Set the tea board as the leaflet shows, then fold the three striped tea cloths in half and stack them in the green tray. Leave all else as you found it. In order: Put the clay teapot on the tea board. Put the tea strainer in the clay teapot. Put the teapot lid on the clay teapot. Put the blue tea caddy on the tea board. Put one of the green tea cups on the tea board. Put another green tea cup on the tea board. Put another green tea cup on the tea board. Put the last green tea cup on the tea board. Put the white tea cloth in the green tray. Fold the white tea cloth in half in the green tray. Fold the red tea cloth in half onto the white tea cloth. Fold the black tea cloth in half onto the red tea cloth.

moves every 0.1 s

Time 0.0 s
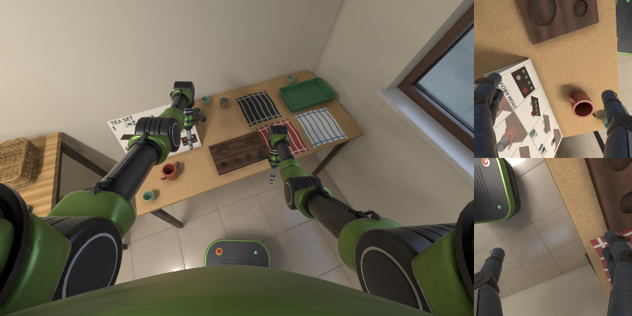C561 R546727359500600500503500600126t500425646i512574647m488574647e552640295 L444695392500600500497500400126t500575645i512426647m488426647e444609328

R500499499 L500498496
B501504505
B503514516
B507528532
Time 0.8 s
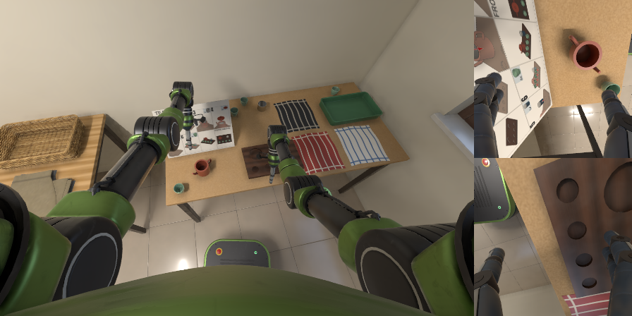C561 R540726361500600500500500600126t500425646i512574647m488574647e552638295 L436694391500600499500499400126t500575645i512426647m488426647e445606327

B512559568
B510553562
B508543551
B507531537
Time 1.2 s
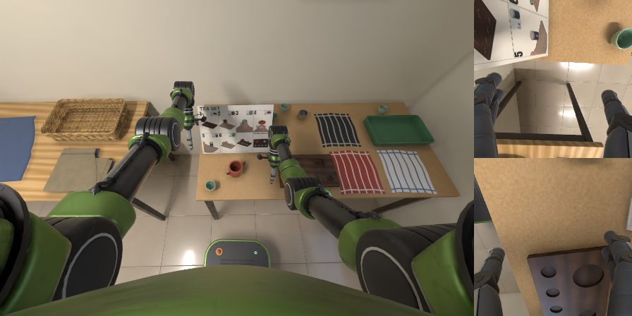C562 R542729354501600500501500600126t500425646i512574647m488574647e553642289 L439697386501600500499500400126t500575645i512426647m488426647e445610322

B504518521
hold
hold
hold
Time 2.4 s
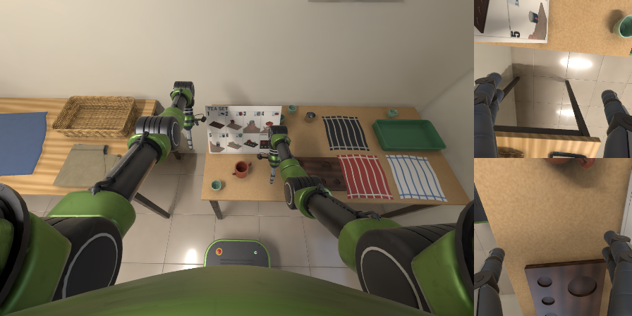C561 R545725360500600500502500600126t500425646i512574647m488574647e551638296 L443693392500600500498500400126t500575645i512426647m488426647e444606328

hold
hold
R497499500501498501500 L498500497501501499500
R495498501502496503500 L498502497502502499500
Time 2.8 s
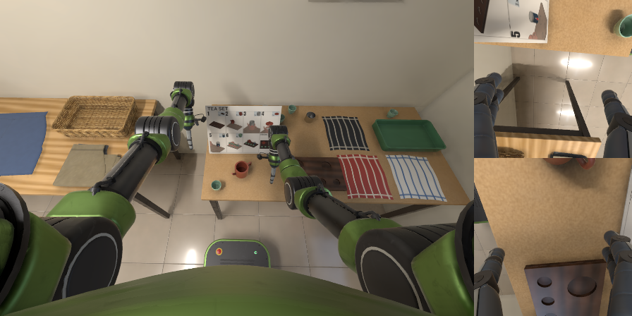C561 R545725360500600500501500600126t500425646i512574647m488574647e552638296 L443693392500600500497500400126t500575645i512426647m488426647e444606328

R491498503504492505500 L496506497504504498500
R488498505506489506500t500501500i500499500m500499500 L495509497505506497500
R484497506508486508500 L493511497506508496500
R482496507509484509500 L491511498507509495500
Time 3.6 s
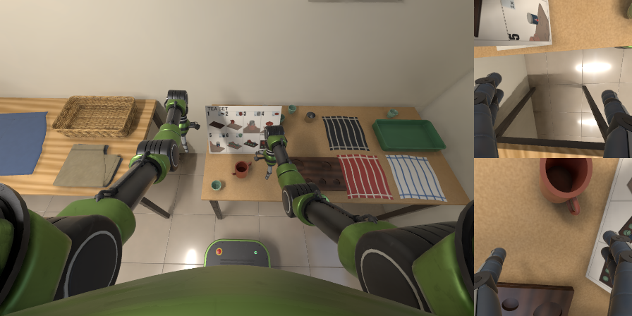C561 R534723365480597513470481594126t500427646i512573647m488573647e550641291 L438701392511599513480515403126t500575645i512426647m488426647e441620318

R481492503508481508500 L491509493507511497500
R481491503508480508500 L491507492507511497500
R481491502508480507500i500499500m500499500 L491506490507511497500
R481491501508480507500i500499500m500499500 L491505490507511498500
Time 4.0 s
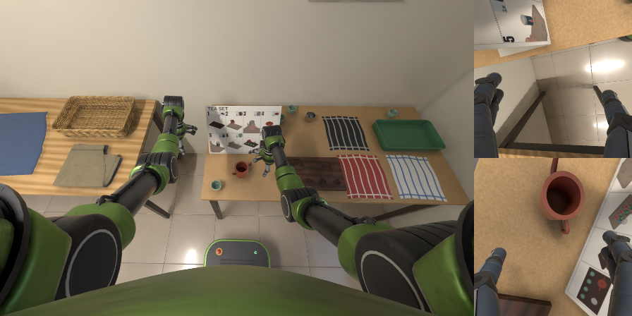C561 R527720366468593516452470583126t500427646i512572647m488572647e549643288 L435703390516597518469523408126t500575645i512426647m488426647e439628312

R482490500509480507500t500504501i500497501m500497501 L491504489507512498500
R483490499508480507500t500500499i500501500m500501500 L491503488507512499500
R483490498508480506500t500503501i500498501m500498501 L491502486506512499500
R483489498508479505500t500499499i500501499m500501499 L492501485506512499500
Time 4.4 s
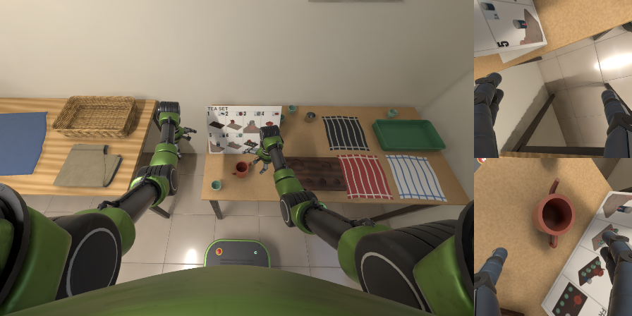C561 R521717366458589515438459567124t500429646i512571647m488571647e548644285 L432704386520595523457530415126t500575645i512426647m488426647e438634304

R484489497508479505500t500503501i500498500m500498500 L492500485506512499500
R485489497508479505500t500499499i500500499m500500499 L492499485506512500500
R485489496508479505500 L493498484505512500500
R486488496508479504500t500499500 L493497483505512501500
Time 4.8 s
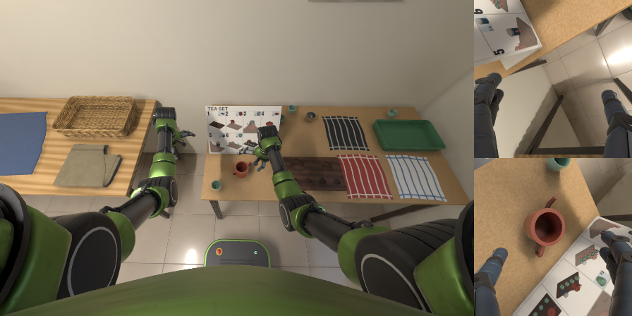C561 R516714365450586512427451547124t500429645i512570647m488570647e548645283 L430704382524594526446535423126t500575645i512426647m488426647e438640296

R487488495507479503500 L493496482505513501500
R488488495507479503500i500499500m500499500 L493495481505513501500
R488488494507479502500 L493493481504513501500
R488488494508479502500 L493493481504512502500
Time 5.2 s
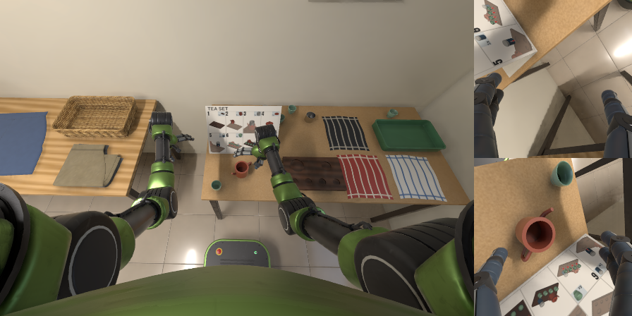C561 R512710364445583506420446524123t500429646i512569647m488569647e547646281 L427703376527592527435538434126t500575645i512426647m488426647e438644288

R489488495508479502500t500504501i500497501m500497501 L494492480503513502500
R490488495508478501500t500501500i500499500m500499500 L494492480503513502500
R491488495507478501500t500502501i500497501m500497501 L494490480503513503500
R492488494507478500500t500498499i500501500m500501500 L494489479503513503500
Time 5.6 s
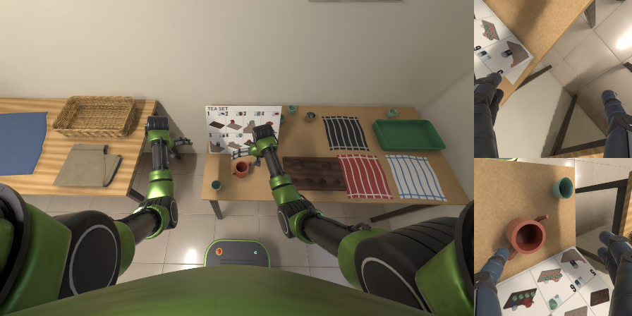C561 R508706362443583499417443500119t500431647i512567647m488567647e547647279 L425700370529592526426539445126t500575645i512426647m488426647e438647281

R493488494507479500500t500502500i500498500m500498500 L494489479503513503500
R493488494508479500500t500500499i500501499m500501499 L494488479502513503500
R494488495508479499500t500503501i500497501m500497501 L494488478502512504500
R494488496508479499500t500499499i500501499m500501499 L494487478502512504500
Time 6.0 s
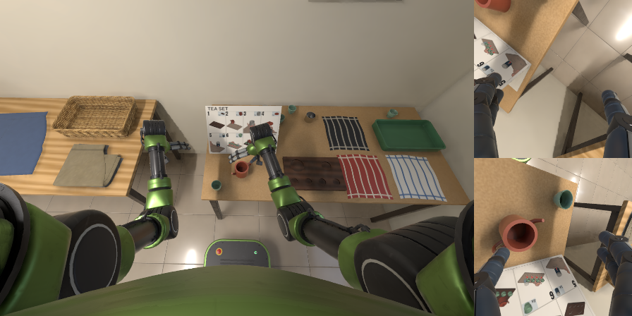C561 R506703361445583493420445475117t500432646i512566647m488566647e546648277 L423697364529593524417537458126t500575645i512426647m488426647e439650274

R496488496507479498500i500501500m500501500 L494486478502513504500
R496489496507479498500 L494486478501513504500
R497489496508479497500t500500499 L494485478500513505500
R497489497508479497500t500501500 L494485478500512505500
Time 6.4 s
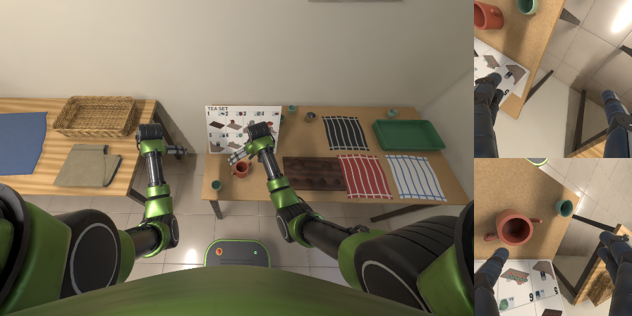C561 R504699360450585487427450453119t500432645i512568647m488568647e546648276 L421692357528594521410533471126t500575645i512426647m488426647e440651268

R498488498508479496500i500499500m500499500 L494484478500512505500
R499488498508479496500i500501500m500501500 L493483478500512506500
R499488499508479495500i500499500m500499500 L493483478500512506500
R499488499508479495500t500501500i500501500m500501500 L494483478499513506500
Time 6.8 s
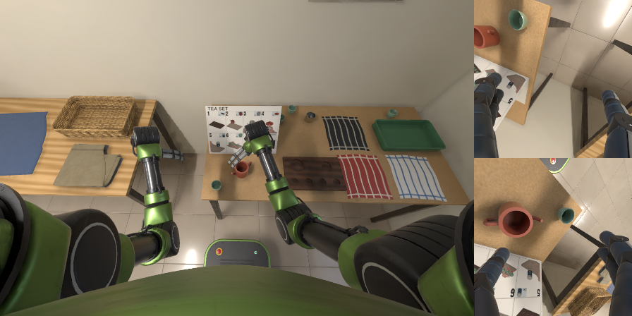C561 R504696360457589484439458433118t500432645i512568647m488568647e545648275 L418687350524595518405527483126t500575645i512426647m488426647e441652263

R500488500508480495500t500505502i500497501m500497501 L494482478499512506500
R500488501508480494500t500501500i500498500m500498500 L494482477499512506500
R501488502508480494500t500504501i500497501m500497501 L493481477499512506500
R501487503508480493500t500499499i500499499m500499499 L493482477498512507500
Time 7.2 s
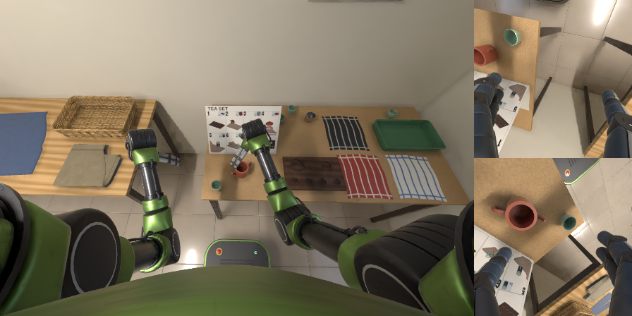C561 R504692360467593483454469417113t500436646i512565647m488565647e544648275 L416681343520597514402521496126t500575645i512426647m488426647e442653258

R502486503508480493500t500503500i500498500m500498500 L492481477498512507500
R502486504509480493500t500498499i500500499m500500499 L493481477497511507500
R502485505509481492500 L492480476497511507500
R502486505509481492500t500498500 L493480476497511507500
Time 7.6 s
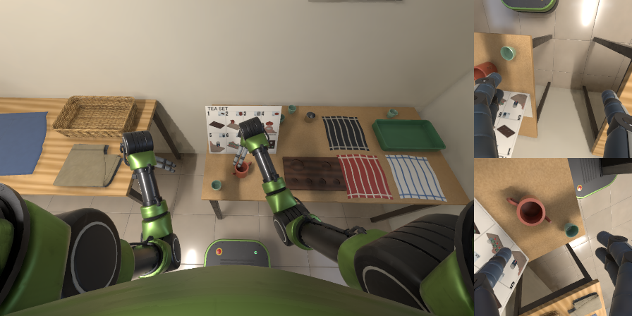C561 R505688362479597486471480406113t500434645i512565647m488565647e544648274 L413675336514599509401513508126t500575645i512426647m488426647e443654254

R502484506509481491500 L492480476497511507500
R503484506509481491500i500499500m500499500 L492480476497511507500
R503484507509482491500 L492480477497510507500
R503485507508484492500 L493481478496509507500
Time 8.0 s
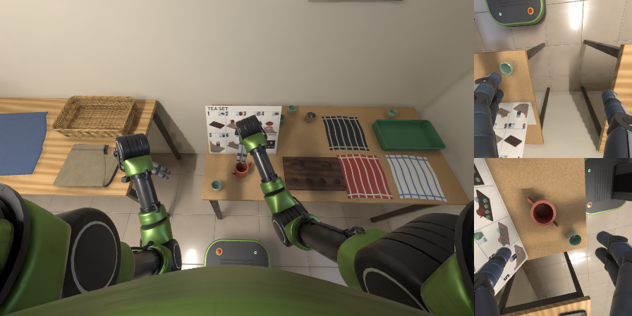C561 R506683365491599493490492401113t500434646i512564647m488564647e543648274 L410669328507600504402506520126t500575645i512426647m488426647e444654250

R502487506507486492500 L494483480497508507500
R502488505506489493500m500499500 L495485483497506506500
R501491504505492495500t500501500m500499500 L497489486498505504500
R501493502504494497500m500500501 L498492490498503503500
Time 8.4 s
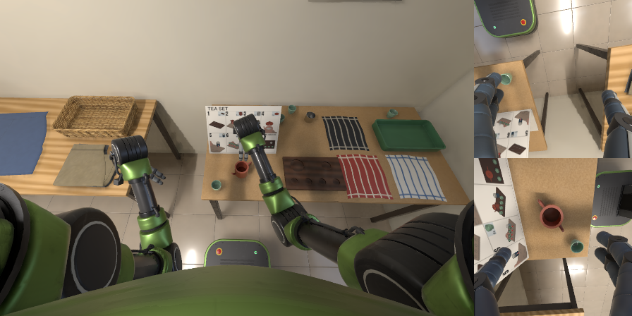C561 R506680367499600499502499400112t500435646i512564647m488563647e542648274 L408665323501600501404501527126t500575645i512426647m488426647e445654247

R501496501m500501500 L499495494
R501498500501498499500
L500498498500501500500
L501499499
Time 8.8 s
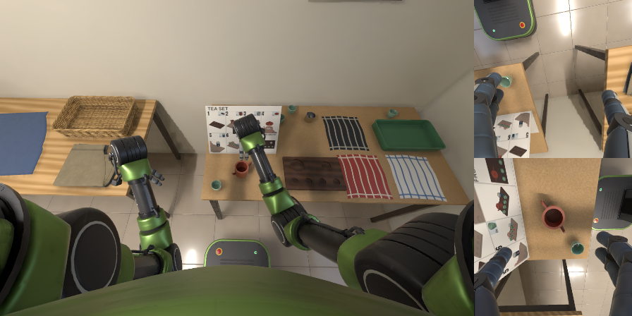C561 R507679367500600500505500400112t500435646i512564647m488564647e542648274 L408664322500600500404500528126t500575645i512426647m488426647e445654247

hold
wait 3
R502498498 L501499498
hold
hold
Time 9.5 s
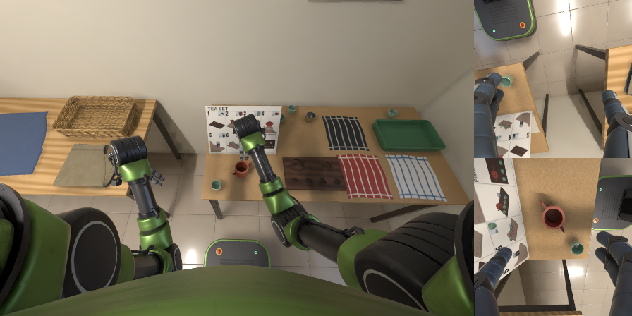C561 R507679367500600500505500400112t500435646i512564647m488564647e542648274 L408664322500600500404500528126t500575645i512426647m488426647e445654247

R501499498 L501499498
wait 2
R500501499 L501500499
R500506499e500506501 L501505499e500507501
R501514499e500514501 L501513499e500515501
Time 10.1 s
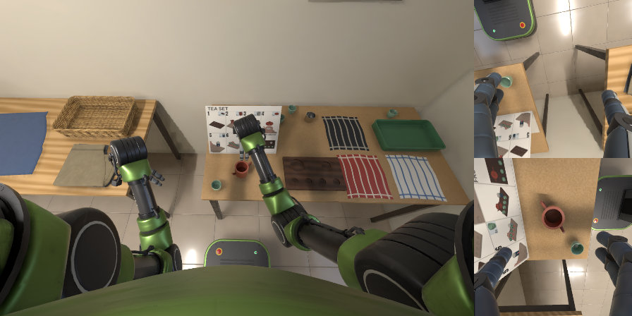C561 R507679367500600500505500400112t500435646i512564647m488564647e542648274 L408664322500600500404500528126t500575645i512426647m488426647e445654246

R501523499e500523500 L501523499e500523501
R501530499e500527499 L500530499e500527499
R501533499e501528499 L500533499e501528498
R500531499e500528499 L500531499e500528498
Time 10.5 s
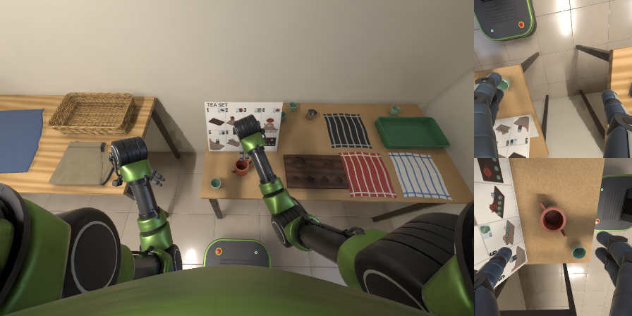C561 R505684363500600500504500400112t500435646i512564647m488564647e540652270 L406669319500600500404500529126t500575645i512426647m488426647e443658243

R500529499e500528500 L501529499e500528499
R500527499e500528501 L501527499e500528501
R501528499e500528500 L501528499e500528500
R501527499e500528501 L501527499e500528501
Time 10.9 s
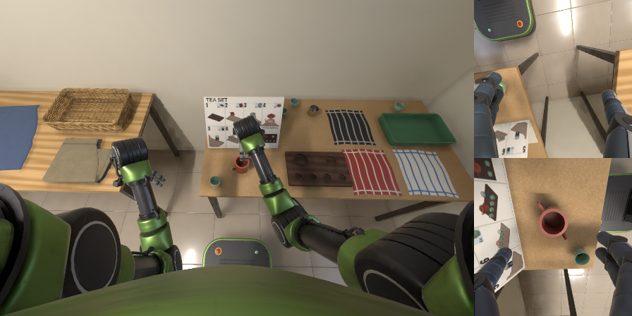C562 R506686364500600500503500400112t500435646i512564647m488564647e541654270 L407671320500600500404500529126t500575645i512426647m488426647e443659243

R501527499e500528501 L501527499e500528501
R501526499e500528501 L501526498e500528501
R501526499e500528501 L500526498e500528501
R501523499e500528501 L500524499e499528503
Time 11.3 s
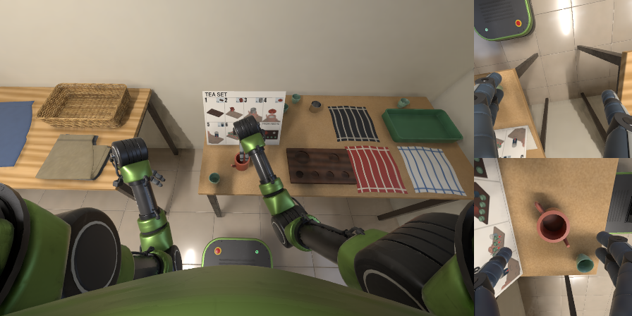C561 R508682365500600500504500400112t500435646i512564647m488564647e543650272 L410666320500600500404500528126t500575645i512426647m488426647e447655244

R500518499e499525502 L500518499e499525505
R500510499
L501503499
hold
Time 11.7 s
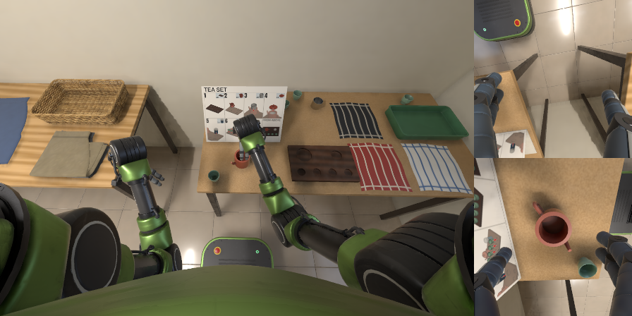C561 R512682367500600500505500400112t500435646i512564647m488564647e547651274 L413667322500600500404500528126t500575645i512426647m488426647e450657247

hold
R501506498i500499500m500499500
R501512499m500499500
R501522499t500505501i500496501m500496501
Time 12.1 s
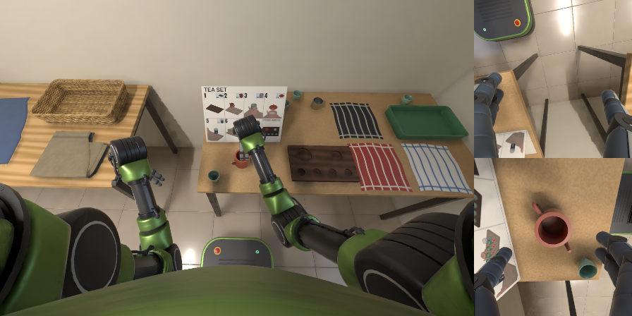C561 R512683367500600500505500400111t500435646i512563647m488564647e547652274 L413667322500600500404500528126t500575645i512426647m488426647e450657247

R501530499t500502500i500498500m500498500
R501538498t500506501i500494501m500495501
R501543498t500500499i500499499m500499499
R501545498t500504500i500497500m500497500
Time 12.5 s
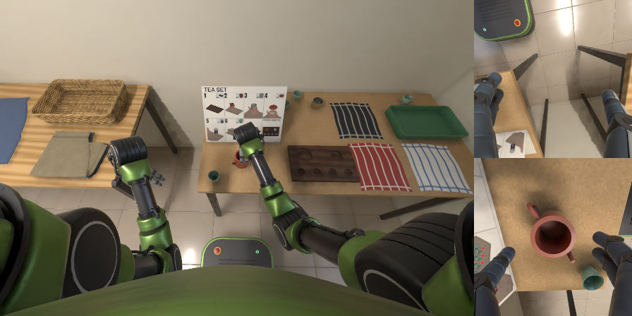C561 R512694367500600500505500400102t500440646i512559647m488560647e548652272 L413667322500600500404500528126t500575645i512426647m488426647e450657247

R501543498t500499499i500501499m500500499
R501537499i500501500
R500531499m500501500
R500524499
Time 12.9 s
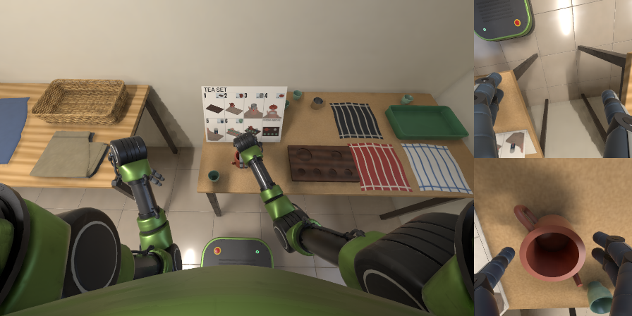C561 R512707367500600500505500400103t500439646i512560647m488560646e549653271 L413667322500600500404500528126t500575645i512426647m488426647e450657247

R500517499
hold
R501504499
hold
